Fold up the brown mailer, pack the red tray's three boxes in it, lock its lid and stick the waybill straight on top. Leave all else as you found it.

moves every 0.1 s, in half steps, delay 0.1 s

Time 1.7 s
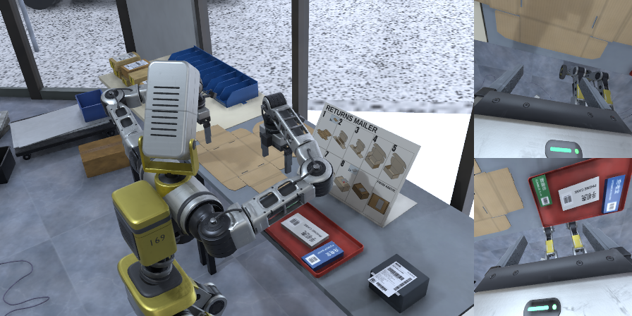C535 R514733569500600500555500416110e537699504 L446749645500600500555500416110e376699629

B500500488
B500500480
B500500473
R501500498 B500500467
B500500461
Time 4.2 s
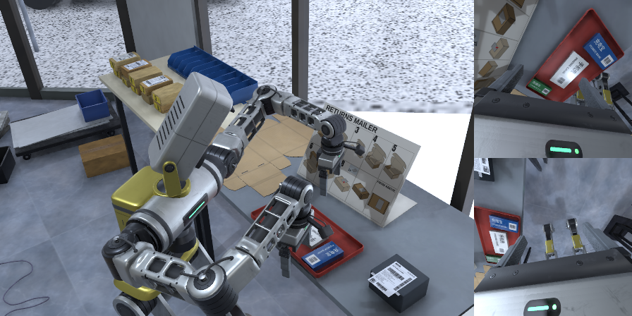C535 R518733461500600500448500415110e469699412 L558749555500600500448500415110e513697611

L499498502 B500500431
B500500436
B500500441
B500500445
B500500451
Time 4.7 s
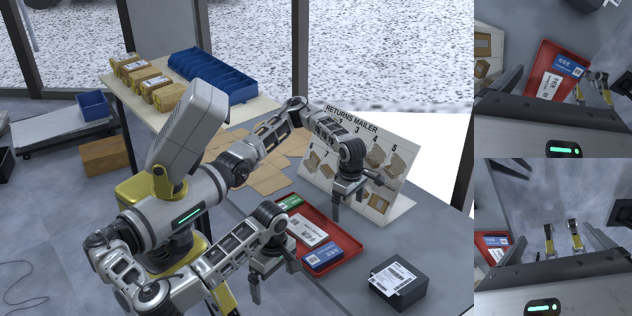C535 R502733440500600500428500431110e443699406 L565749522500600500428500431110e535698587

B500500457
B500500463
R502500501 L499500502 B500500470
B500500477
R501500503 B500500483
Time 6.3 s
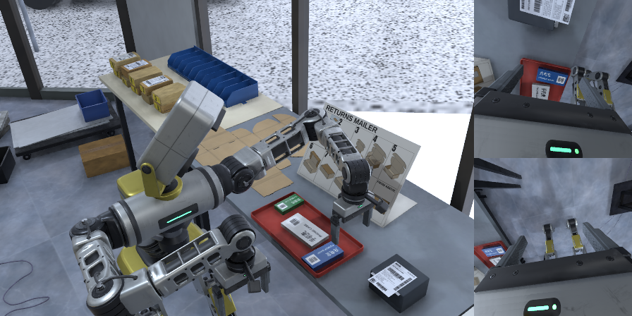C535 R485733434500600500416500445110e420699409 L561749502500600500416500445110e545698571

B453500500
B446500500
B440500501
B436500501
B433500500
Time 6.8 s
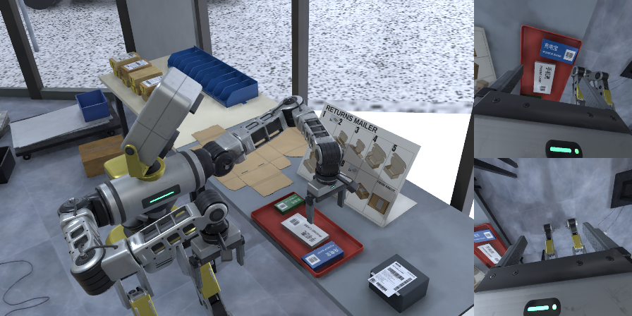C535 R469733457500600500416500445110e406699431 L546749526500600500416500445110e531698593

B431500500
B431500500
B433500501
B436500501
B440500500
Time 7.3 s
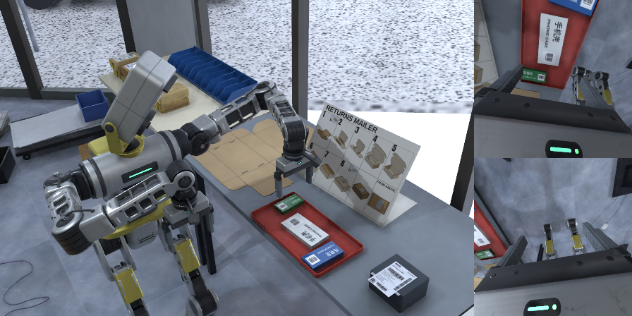C535 R449733488500600500416500445110e386699462 L525749557500600500416500445110e510698624

B445500500
B451500500
B459500500
B468500500
B478500500
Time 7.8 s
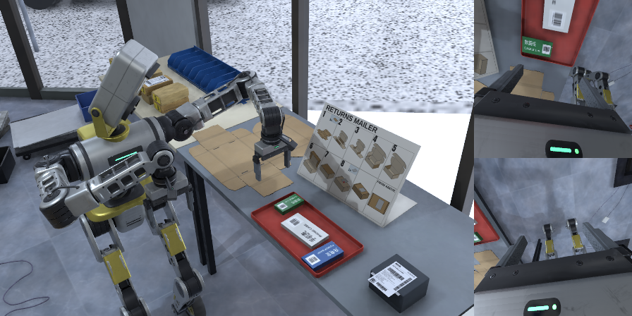C535 R434733511500600500416500445110e371699486 L511749579500600500416500445110e495699648

B487500500
hold
hold
hold
hold
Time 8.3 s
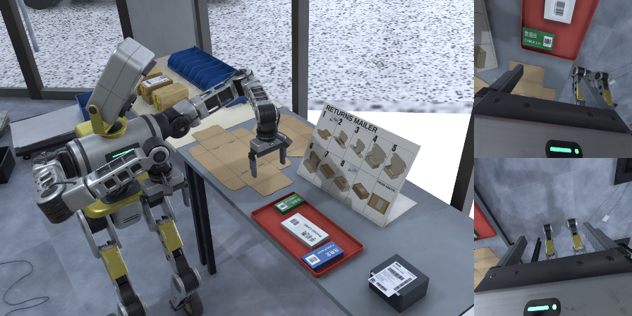C535 R432733514500600500416500445110e367699491 L508749583500600500416500445110e491699653

hold
B500500501
B500500505
B500500511
B500500519
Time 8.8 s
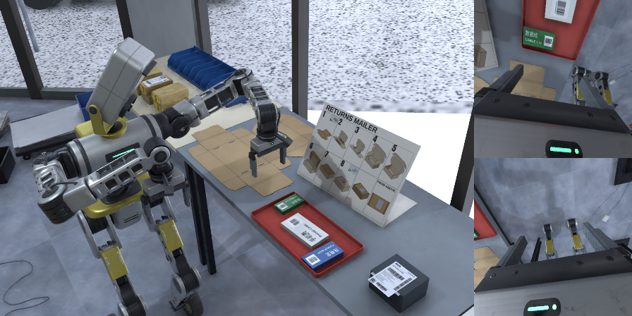C535 R433733515500600500417500444110e368699491 L508749584500600500417500444110e491698654

B500500526
B500500532
L499500502 B500500538
R502500501 B500500545
B500500551
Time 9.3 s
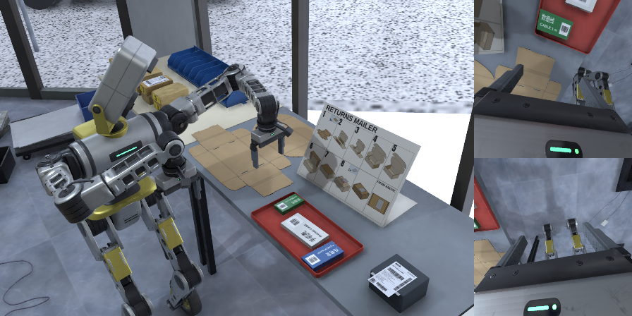C535 R442733522500600500424500435110e379699491 L509749600500600500424500435110e485699665

B500500556
L499500502 B500500561
B500500566
B500500570
R499500502 B500500573
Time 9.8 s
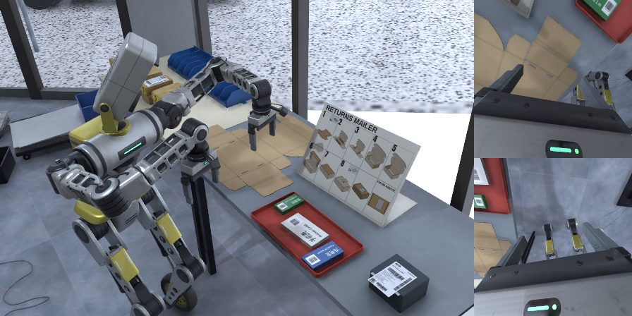C535 R458733539500600500441500420110e402699494 L505749630500600500441500420110e467699688

B500500577
B500500580
B500500582
B500500583
L499500502 B500500585
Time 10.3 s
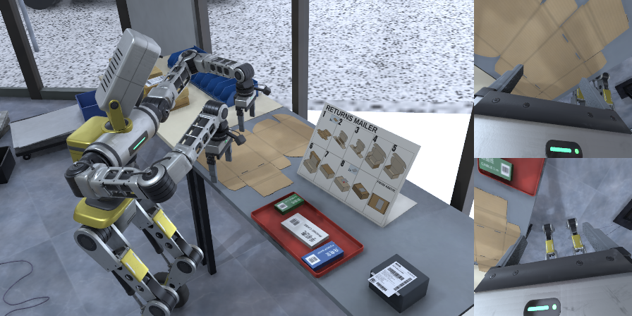C535 R471733566500600500467500406110e430699507 L489749667500600500467500406110e437700711

B500500585
B500500585
B500500584
B500500583
L500500500 B500500582
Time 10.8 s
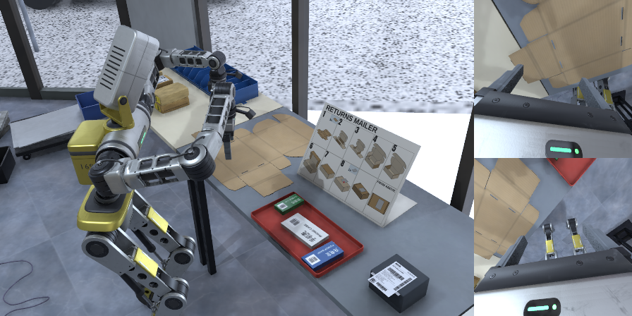C535 R476733598500600500498500400110e456699529 L462749700500600500498500400110e398700725

B500500579
B500500576
B500500573
B500500569
B500500564
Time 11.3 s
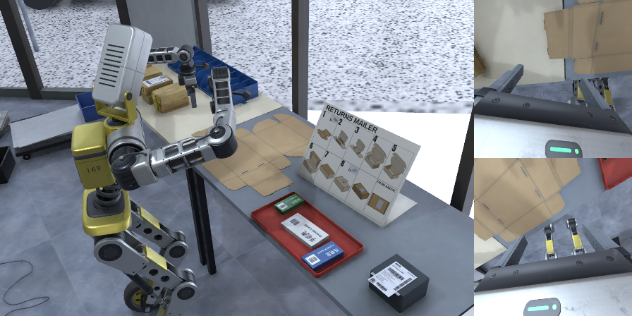C535 R471733627500600500527500404110e473699555 L429749720500600500527500404110e360700726

L501500498 B500500560
B500500555
B500500549
L502500501 B500500543
B500500537
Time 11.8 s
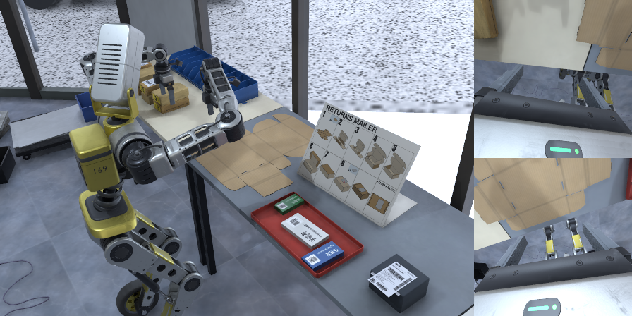C535 R462733647500600500548500412110e480699581 L400749729500600500548500412110e329699718

R503500499 B500500530
B500500523
B500500517
R501500498 L503500499 B500500510
hold
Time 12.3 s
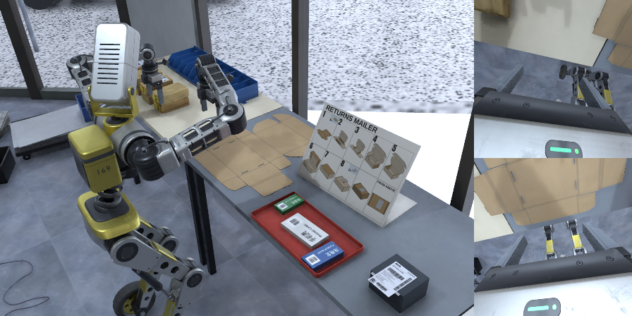C535 R458733654500600500554500416110e481699589 L390749731500600500554500416110e320699714

hold
hold
hold
R517536499508500490490e510494478
R536570499514500477480
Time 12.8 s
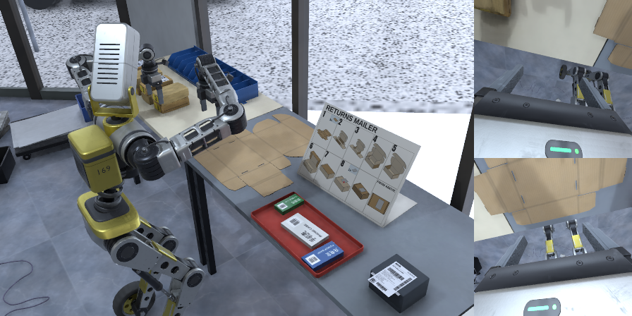C535 R459733654501600501554500416110e481699589 L390749731500600500555500416110e320698714

R546584496517500474500
R542582500517500474490
R542580500517500474500
R540580501517500474490
R540580501517500474500
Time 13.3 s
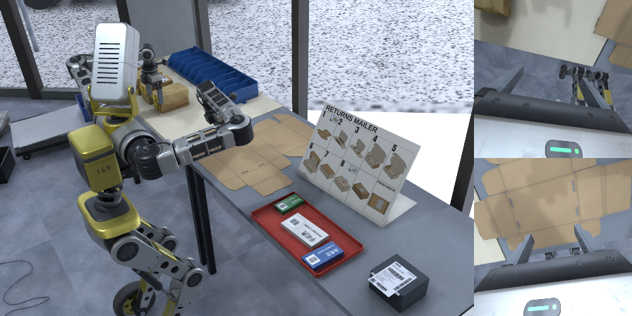C535 R470756654525596516554500416070e486705580 L390749731500600500555500416110e320698714

R540580501517500474490
R540580499517500474500
R540582499517500474490
R540580499517500474500
R539572498515500475500
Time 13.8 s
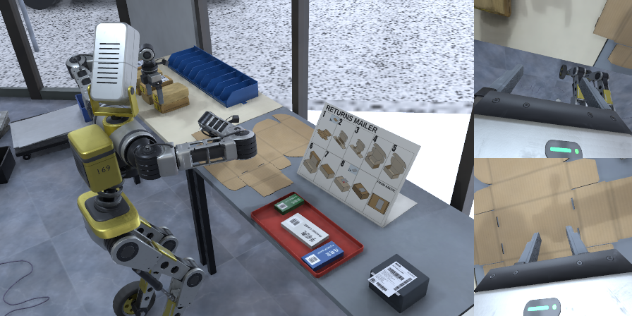C535 R481778654546583530554500416050e488716575 L390749731500600500555500416110e320698714

R523544499510500484500
hold
R502500501
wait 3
R500508500
R500520500
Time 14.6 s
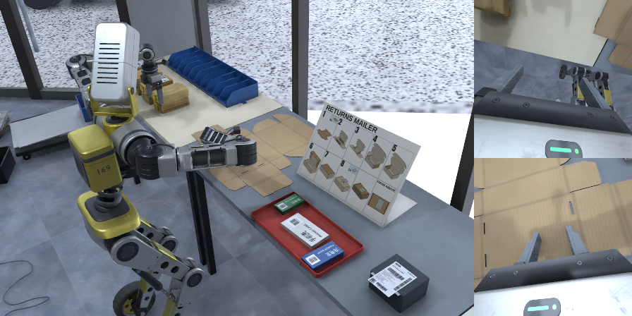C535 R485786654554577535554500416050e488723574 L390749731500600500555500416110e320698714

R498524499
R496522499
R480512489
R463508477500500500500
R453508469
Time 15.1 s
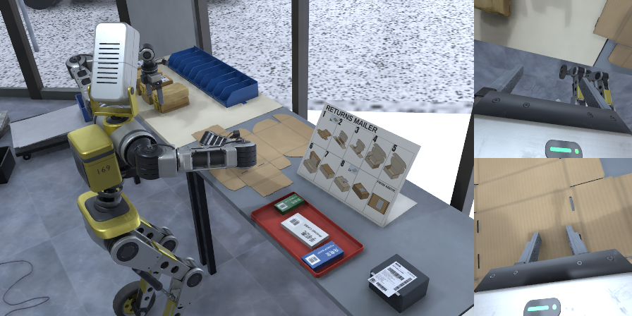C535 R484790653554576535554500416050e488725574 L390749731500600500555500416110e320698714

R452508467
R452508467
R450508466
R450508468
R451508469
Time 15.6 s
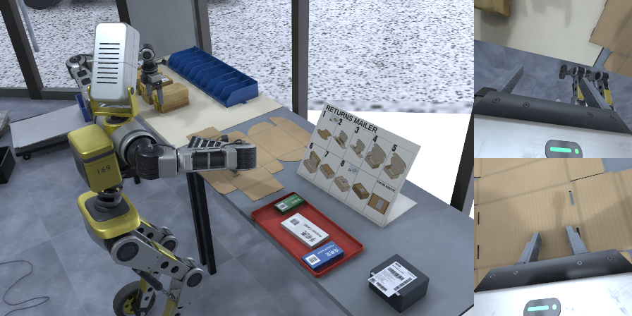C535 R472790646554576535554500416050e488727574 L390749731500600500555500416110e320698714

R451508469
R450508466
R450508466e494510517
R455508470e495500521
R471506480
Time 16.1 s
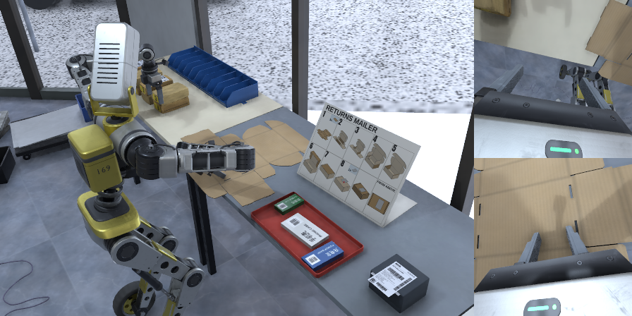C535 R460790638555576536554500416050e486730577 L390749731500600500555500416110e320698714

hold
R495508496
hold
hold
L501502503
L502502507499498497500
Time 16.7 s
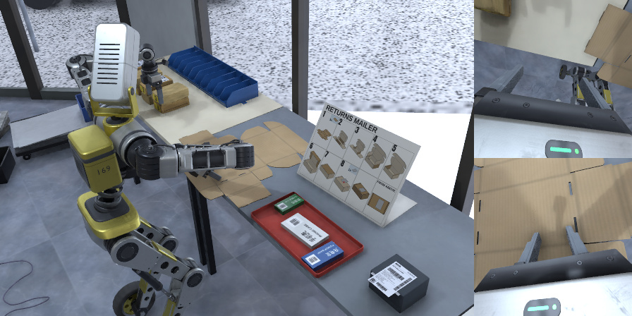C535 R457790636555576535554500416050e486730579 L390749731500600500555500416110e320698714

L504504512498496493500
L504508518498494489500
L506512525496492486500
L511516531494490485500
L513522536493488483500e499540504
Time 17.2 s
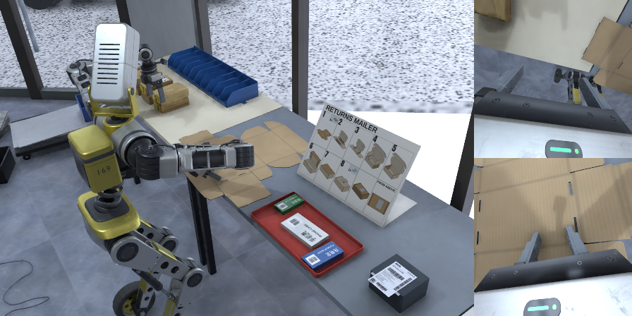C535 R457790636555576535554500416050e486730579 L391751735509600498558493419110e319705715

L519528538494488481500e500554506
L526534541492488478500e508566509
L533540539491490478500
L545546536490490480500
L557552530490492480500
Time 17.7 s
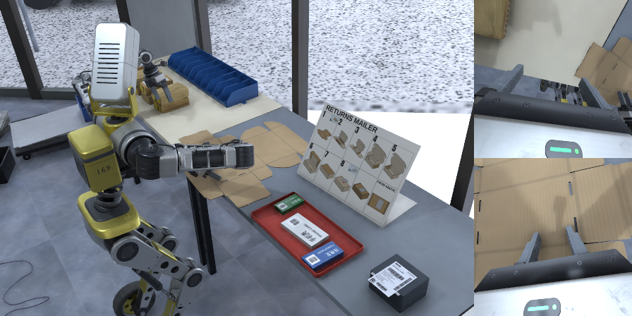C535 R457790636555576535554500416050e486730579 L398760746528596492564475427110e320720716

L573556522490496480500e552572509
L586556514491500482500
L604552505493504483500e582562509
L619548492492506485500
L632538479496510486500e605540502
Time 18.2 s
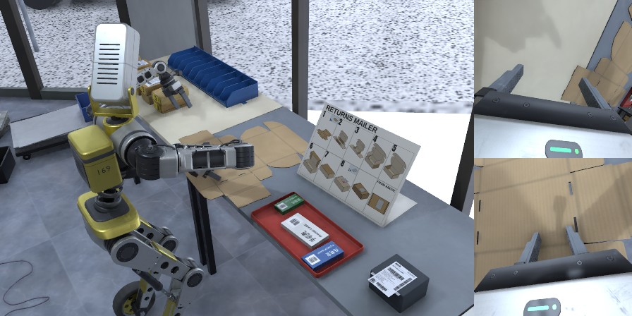C535 R457790636555576535554500416050e486730579 L421774750544588483558458430110e337740719

L644528466501514490500
L651516454505518491500e622512495
L653504442508522494500
L650492430511522498500e627480481
L642486417514522503500e623462474
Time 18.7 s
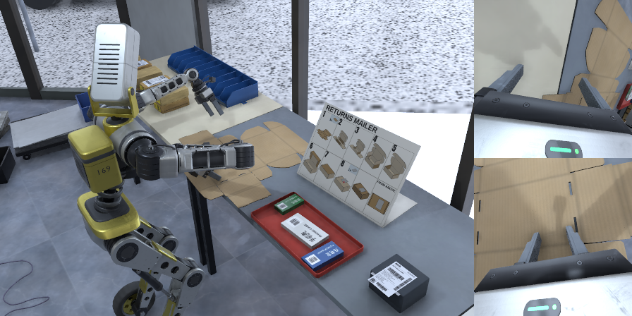C535 R457790636555576535554500416050e486730579 L460779738546586477543456421110e369747718

L626486416515518507500e614452469
L600488422515514511500e598450466
L575492434514508513500e579450467
L553494450513502513500e561452470
L539494465513496513500e550456470
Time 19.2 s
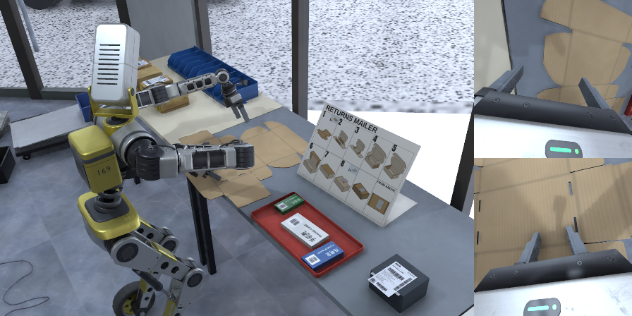C535 R457790636555576535554500416050e486730579 L488776718535592483535471411110e398734709

L531490477513494511500e543458472
L526488486514494509500e536460474
L521484494515494507500
L517484499515492505500e526468479
L516482503513492504500
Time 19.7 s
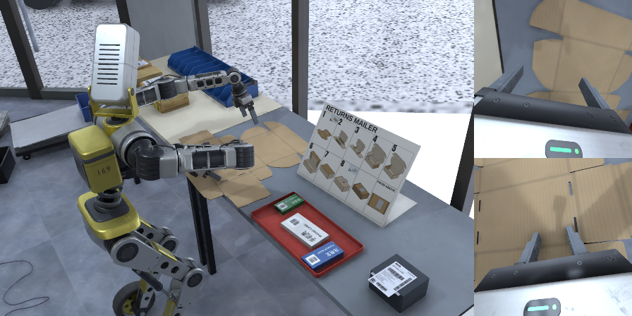C535 R457790636555576535554500416050e486730579 L495773713527596497542485410110e409723702

L513480504511494504500e520472479
L509484503510496501500
L509486505508496501500
L505490504506496500500
hold
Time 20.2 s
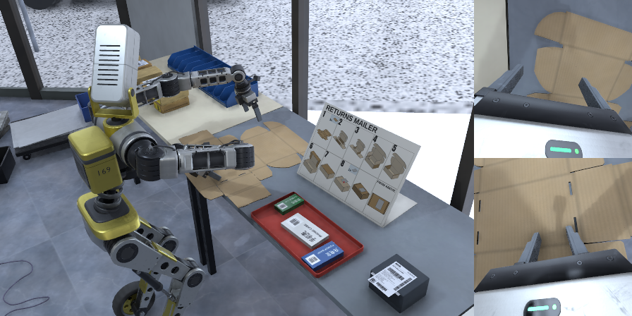C535 R457790636555576535554500416050e486730579 L498768714525597508547495412110e413717697

L501500503
hold
hold
hold
L500526500
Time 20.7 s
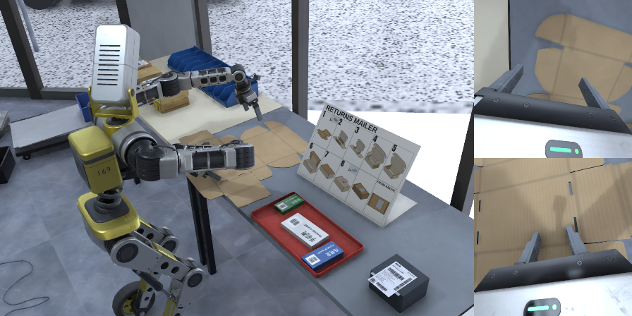C535 R457790636555576535554500416050e486730579 L499768714525596509547496412110e414717697

R500510500 L503552499
L504564499
R502512501 L504562499
L502560501
L502556501
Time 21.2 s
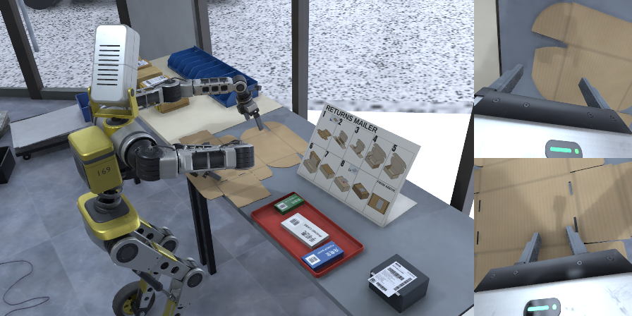C535 R457790636555576535554500416050e486730579 L499782714525596509547496412110e415723695

L502542501
L503526499
L502516501
L503514499
hold
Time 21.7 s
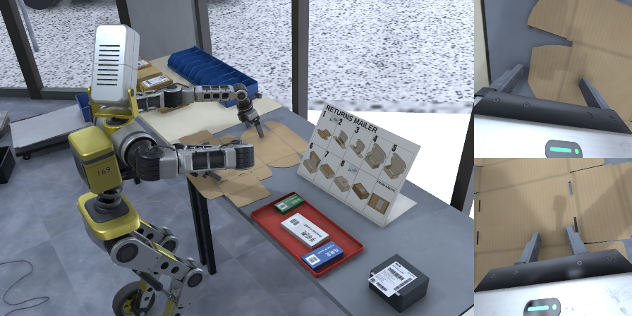C535 R457790636555576535554500416050e486730579 L499790714525596509547496412110e416728693

L500504500
hold
hold
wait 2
L501502503
L501504503
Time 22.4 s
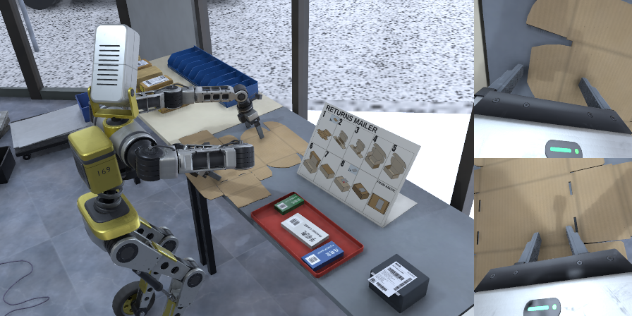C535 R457790636555576535554500416050e486730579 L499791714525596509547496412110e416729692

hold
hold
L503504499
L504504495
L506502494
L508502490
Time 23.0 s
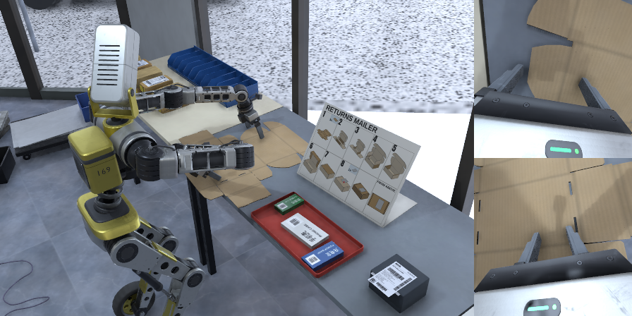C535 R457790636555576535554500416050e486730579 L499791714525596509547496412110e416729692

L506502489
L504502493
hold
L503502497
L500500500
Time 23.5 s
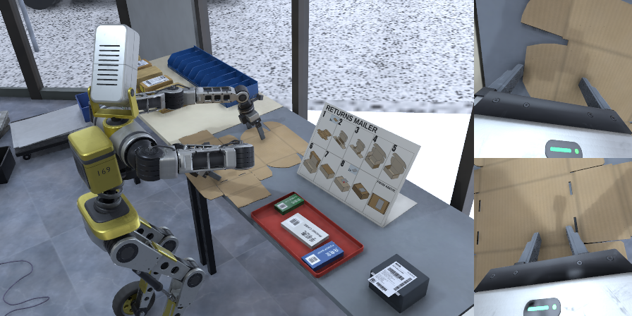C535 R457790636555576535554500416050e486730579 L500791712525596509547496412110e417729690

L503496499
L503492499
L503488499
L501488498
L503488499
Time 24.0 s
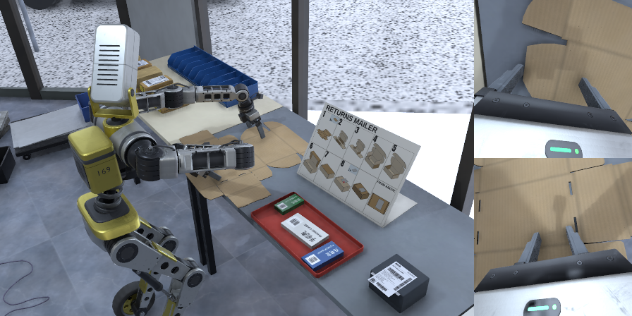C535 R457790636555576535554500416050e486730579 L500789712525596509547496412110e417728691

L502490501
L503488499
L503488499
L503490497
hold
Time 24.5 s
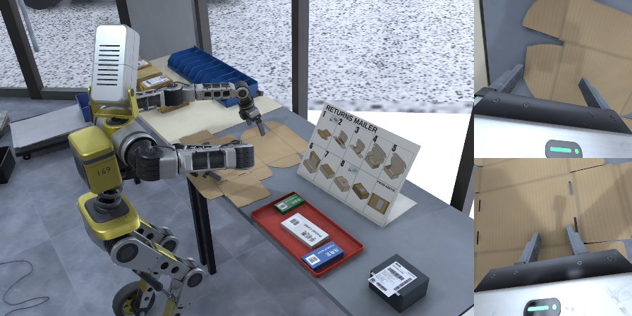C535 R457790636555576535554500416050e486730579 L501785711525596509547496412110e417726692

hold
L499500502
hold
hold
L500510506503500497500
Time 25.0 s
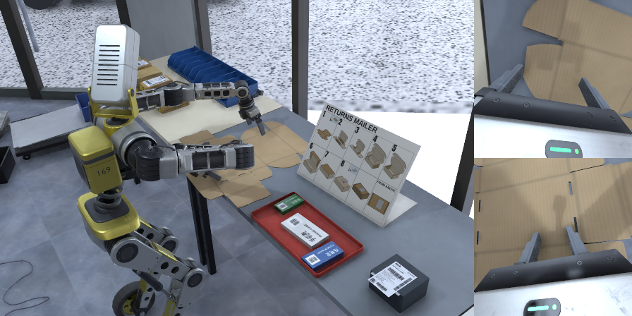C535 R457790636555576535554500416050e486730579 L501785711525596509547496412110e417726692

L497516509507500492500e476502532
L494520513508500488500
L494516511508500490500
L496518505504500495500
L500516500
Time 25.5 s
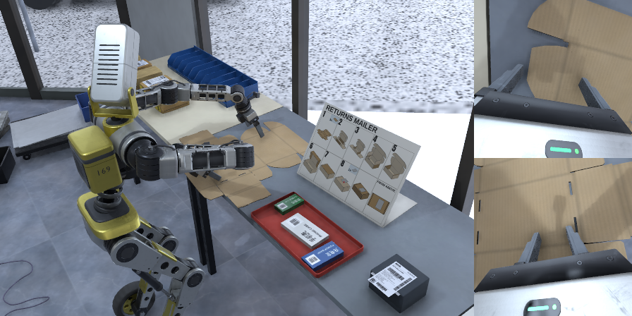C535 R457790636555576535554500416050e486730579 L500788713532594515547498412110e411727699

L500518500502500501500
L502516501
L502510501
hold
hold
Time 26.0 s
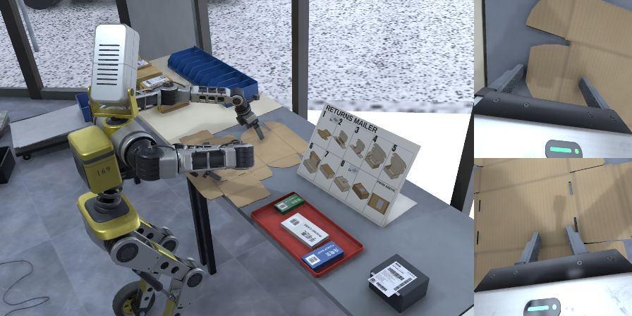C535 R457790636555576535554500416050e486730579 L500791713533593515547498412110e411729699

L502508501500500500497
hold
hold
L499506502501498503497
hold
L499508502502500501497
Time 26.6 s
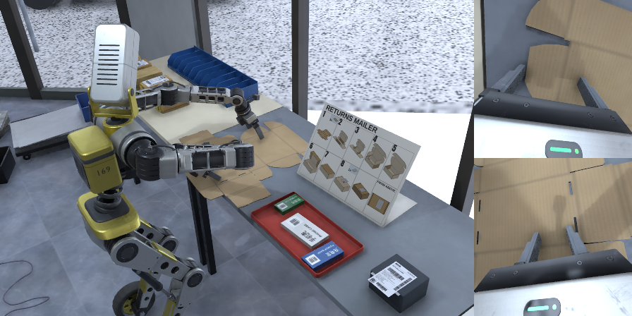C535 R457790636555576535554500416050e486730579 L500791713533593515547497412104e411729699

hold
L499508502501500503497
hold
L499508502501500503497
hold
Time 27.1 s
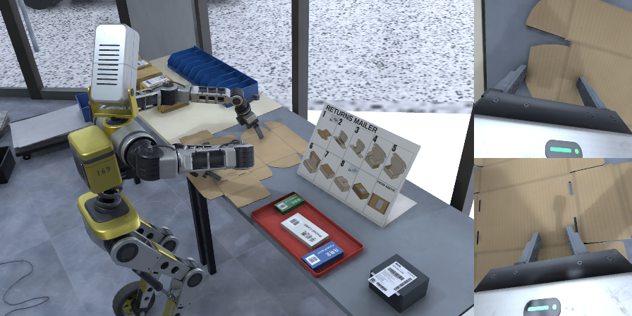C535 R457790636555576535554500416050e486730579 L500791713533593515547498412099e411729699

L500508500501500503497
hold
L501508498499500502497
hold
L501508498502500501497
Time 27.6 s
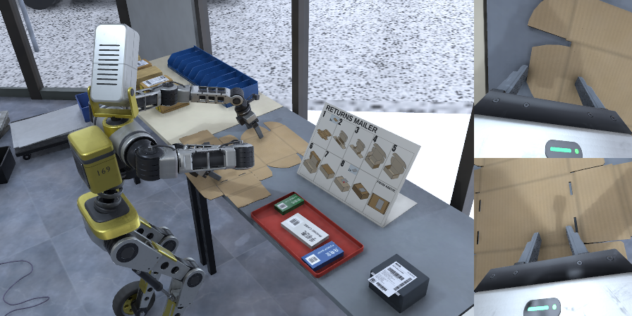C535 R457790636555576535554500416050e486730579 L500791713533593515547498412094e411729699

hold
L501508496499500502497
hold
hold
hold
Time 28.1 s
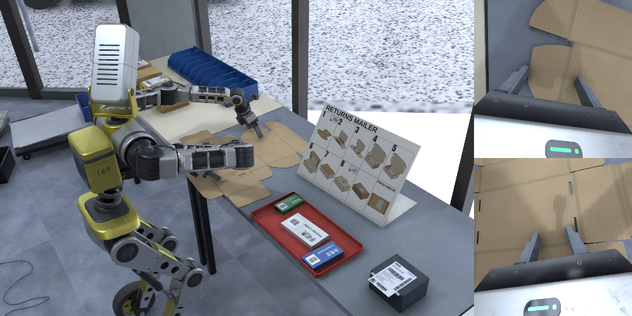C535 R457790636555576535554500416050e486730579 L499791714533593515547498412091e410729699

hold
hold
L502508494501500503503
hold
L502508494499500502497
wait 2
